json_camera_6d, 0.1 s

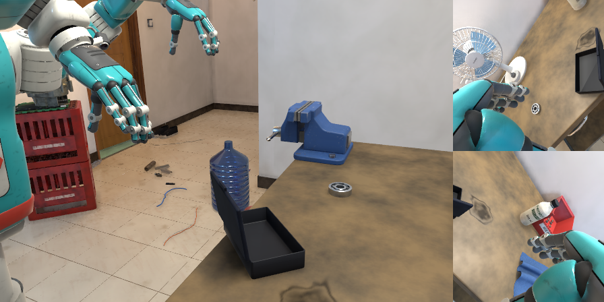R -119 -24 408, 3 94 33, 89 12 -44, 63, tips 10 -8 81, 14 69 82, 3 70 83, -8 70 80, -19 69 68. L -62 -175 645, 3 94 33, -89 -12 44, 63, tips 10 8 81, 14 -69 82, 3 -70 83, -8 -70 80, -19 -69 68. Camera 347, -4 -94 -33
{"right": {"position": [-0.119, -0.024, 0.408], "rotation": [0.454, -0.307, 0.836, 0.890, 0.122, -0.439], "gripper": 0.063, "thumb": [0.010, -0.008, 0.081], "index": [0.014, 0.069, 0.082], "middle": [0.003, 0.070, 0.083], "ring": [-0.008, 0.070, 0.080], "little": [-0.019, 0.069, 0.068]}, "left": {"position": [-0.062, -0.175, 0.645], "rotation": [-0.454, 0.308, -0.836, -0.890, -0.122, 0.439], "gripper": 0.063, "thumb": [0.010, 0.008, 0.081], "index": [0.014, -0.069, 0.082], "middle": [0.003, -0.070, 0.083], "ring": [-0.008, -0.070, 0.080], "little": [-0.019, -0.069, 0.068]}}

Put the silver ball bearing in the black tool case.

{"right": {"position": [-0.119, -0.008, 0.413], "rotation": [0.455, -0.308, 0.836, 0.890, 0.122, -0.439], "gripper": 0.063, "thumb": [0.010, -0.008, 0.081], "index": [0.014, 0.069, 0.082], "middle": [0.003, 0.070, 0.083], "ring": [-0.008, 0.070, 0.080], "little": [-0.019, 0.069, 0.068]}, "left": {"position": [-0.061, -0.159, 0.650], "rotation": [-0.454, 0.309, -0.836, -0.890, -0.120, 0.439], "gripper": 0.063, "thumb": [0.010, 0.008, 0.081], "index": [0.014, -0.069, 0.082], "middle": [0.003, -0.070, 0.083], "ring": [-0.008, -0.070, 0.080], "little": [-0.019, -0.069, 0.068]}}
